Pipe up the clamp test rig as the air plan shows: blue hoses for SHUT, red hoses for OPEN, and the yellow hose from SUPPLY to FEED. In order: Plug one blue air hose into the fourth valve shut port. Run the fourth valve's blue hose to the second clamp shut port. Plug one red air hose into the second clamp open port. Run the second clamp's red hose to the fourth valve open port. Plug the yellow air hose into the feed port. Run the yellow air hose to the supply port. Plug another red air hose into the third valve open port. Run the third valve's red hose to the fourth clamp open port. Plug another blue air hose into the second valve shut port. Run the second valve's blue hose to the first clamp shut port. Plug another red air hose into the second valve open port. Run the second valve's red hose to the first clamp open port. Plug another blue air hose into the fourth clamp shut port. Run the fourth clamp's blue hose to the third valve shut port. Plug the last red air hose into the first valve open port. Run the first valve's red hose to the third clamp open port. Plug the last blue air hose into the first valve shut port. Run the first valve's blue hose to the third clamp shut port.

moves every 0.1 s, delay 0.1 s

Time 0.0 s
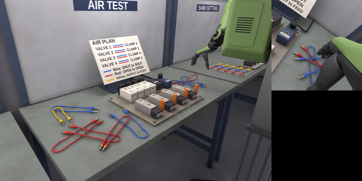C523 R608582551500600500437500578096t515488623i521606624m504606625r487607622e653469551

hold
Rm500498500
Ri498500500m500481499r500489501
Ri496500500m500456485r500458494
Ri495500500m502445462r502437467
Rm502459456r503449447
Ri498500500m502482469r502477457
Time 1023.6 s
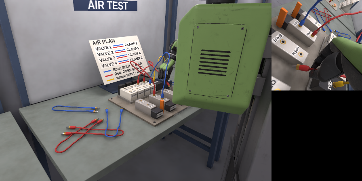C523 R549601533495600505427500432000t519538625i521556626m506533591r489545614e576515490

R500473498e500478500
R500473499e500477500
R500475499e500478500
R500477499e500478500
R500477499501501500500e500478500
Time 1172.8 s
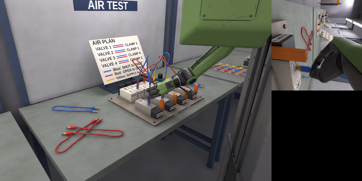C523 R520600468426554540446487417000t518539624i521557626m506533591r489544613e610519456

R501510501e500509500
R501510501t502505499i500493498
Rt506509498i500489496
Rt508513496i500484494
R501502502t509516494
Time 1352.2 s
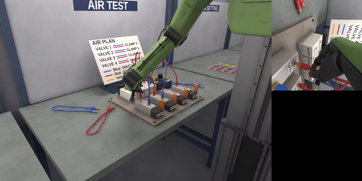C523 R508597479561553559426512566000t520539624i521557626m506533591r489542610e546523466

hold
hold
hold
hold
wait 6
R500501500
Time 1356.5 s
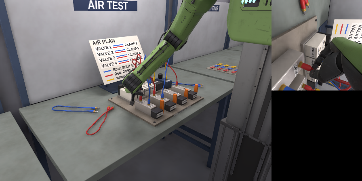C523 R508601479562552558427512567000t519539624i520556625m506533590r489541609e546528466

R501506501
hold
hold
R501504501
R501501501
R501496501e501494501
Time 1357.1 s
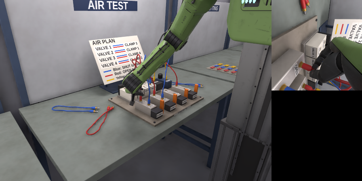C523 R508602479562552558427512567000t519539624i519556625m506533590r489540609e546528466

R501494501e501492500
hold
hold
hold
hold
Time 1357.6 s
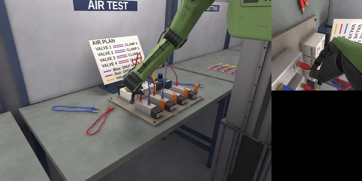C523 R508600479562553558427512567000t519539624i520556625m506533591r489541610e546526466

hold
R500498500
R500497499
Re500497500
hold
hold
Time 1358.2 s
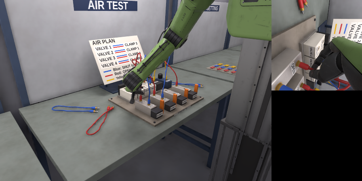C523 R508600479562553558427512567000t520539624i520556625m506533591r489541610e546525466

hold
Rt500493500i501507500r499514508
hold
Rr500514508
R500500499i500504500r500514505
Ri500502500r500513503
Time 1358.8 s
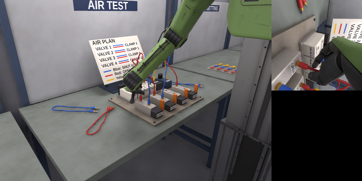C523 R508599479562553558427512567000t520533624i521562625m506533591r488555618e546525466

Rr500512502
Rr499511501
hold
hold
R497499497r500501500
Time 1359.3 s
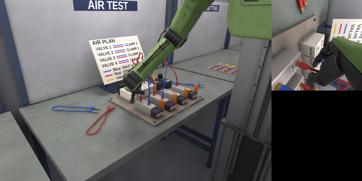C523 R508599479562553558427512567001t520532624i521563625m506533591r487573622e546525466

R494498495
R491497493499500500500
R490496492
R490496491
R490496491
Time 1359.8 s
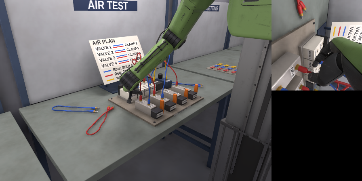C523 R505598476562553558427512567002t520532624i521563625m506533591r487574622e544526464

R490496492499500500500
R490496492
R490496492499501500500
R490496492
R490496492499500500500
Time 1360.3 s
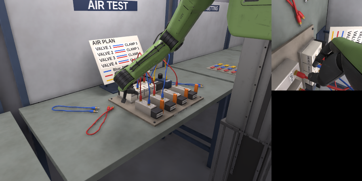C523 R499596472562554557427513567002t520532624i521563625m506533591r487574622e541529462

R491496491499500500500
R491496491499500500500
R491497492499500500500
R491497492499501500500
R491497493499501500500
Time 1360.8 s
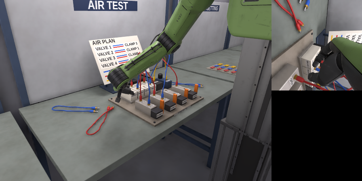C523 R494594467563555555428515567002t520532624i521563625m506533591r487574622e538530459

R492497494499500500500
R493497495499500500500
hold
R499500499
hold
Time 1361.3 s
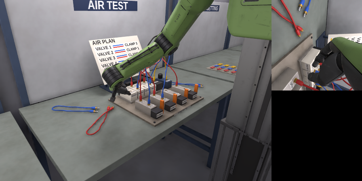C523 R490593464563556554428516568002t520532624i521563625m506533591r487574622e535532457

hold
R499500498499498501500
R498501497498496502500
R497501496497494502500
R495502495496493503500
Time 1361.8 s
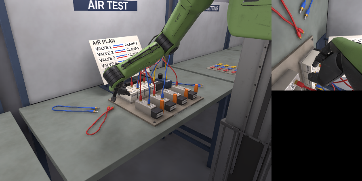C523 R489594463560558555425516564002t520532624i521563625m506533591r487574622e536531458

R494502493495491504500
R493503491494489505500
R493503490493488505500
R493503490493488505500
R493502489492487504500
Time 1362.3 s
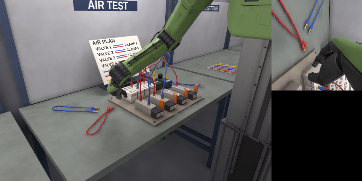C523 R485595459544569558413516547002t520532624i521563625m506533591r487574622e538528462

R493502488492487504500
R493501488492487504500
R493501488492487504500
R494501488492487503500
R494500488492487503500
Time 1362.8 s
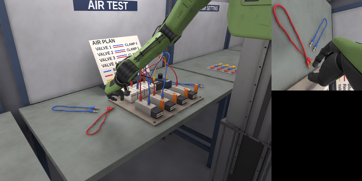C523 R481596453524579556403514521002t520532624i521564625m506533591r487574622e540521467

R494500487492487502500
R494500487493487502500
R494499487493487502500
R494499486492486501500
R494499486492486501500
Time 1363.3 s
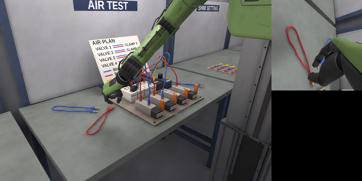C523 R476596445507587548401511494002t520532624i521564625m506533591r487574622e538513473

R494498486493486501500
R494498486493486500500
R495498486493486500500
R495497486493487499500
R495497485493487499500
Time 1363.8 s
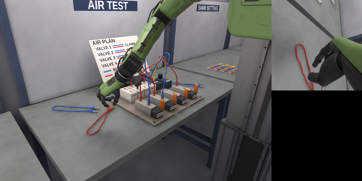C523 R473596437496593537406509467002t520532624i521564625m506533591r487574622e532503476

R495496485493486499500
R495496486493486498500
R495495486493486498500
R494494485493486498500
R495494486494486497500
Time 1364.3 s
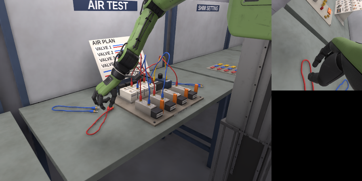C523 R470593429491597522418506443002t520532624i521564625m506533591r487574622e523494476

R496493487494486497500
R496492486494486496500
R496492486494486496500
R496492486494487496500
R496490487495487495500
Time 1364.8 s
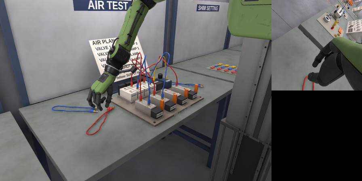C523 R468590421493599509437503423002t520532624i521564625m506533591r487574622e512484473

R497489487495486495500
R497488488495486495500
R497487488495487494500
R498486488496487494500
R498485489496487494500
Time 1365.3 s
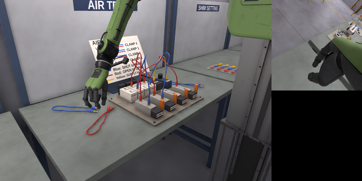C523 R466583414503600499459501409002t520532624i521564625m506533591r487574622e502476466

R498484489496487494500
R498483489497487493500
R499482489498487493500
R499481489498487493500
R499479490498486493500
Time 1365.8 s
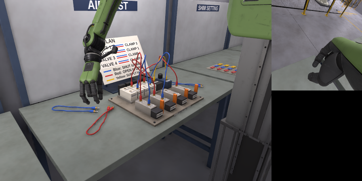C523 R466574407516599496483499402002t520532624i521564625m506533591r487574622e492467457

R500478490498486492500
R501477491499487492500
R500477491500487492500
R501476491500487492500
R502476491501487491500
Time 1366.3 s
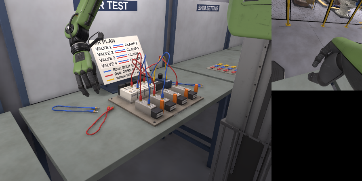C523 R466562402530595500508498400002t520532624i521564625m506533591r487574622e484459445

R502476492502487491500
R502477492502488492500
R501478493502490493500
R502481494502491494500
R502484495502492494500
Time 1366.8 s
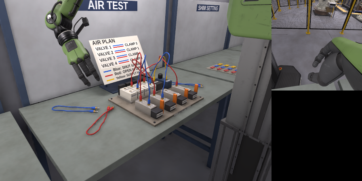C523 R467549399543590512530498405002t520532624i521564625m506533591r487574622e478453432

R502486496502494495500
R501488497501495496500
R501490497501495496500
R501492497502496497500
R500495498501498498500
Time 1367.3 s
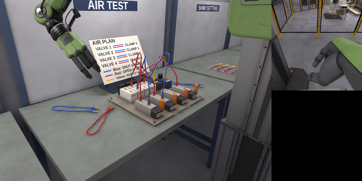C523 R468542397548585519540498409002t520532624i521564625m506533591r487574622e476449424

hold
hold
hold
B500500505
B500500518
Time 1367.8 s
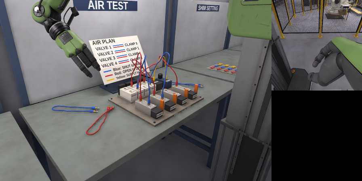C523 R468541397549585520541498409002t520532624i521564625m506533591r487574622e476449423

B500500534
R500500497 B500500539
B500500530
B499500513
R501500503 B495500501
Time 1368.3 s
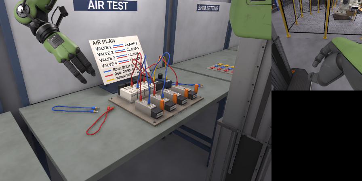C523 R466541382547585526551498414002t520532624i521564625m506533591r487574622e471449411

R501500504 B489500498
B482500499
B475500501
B469500502
B463500503
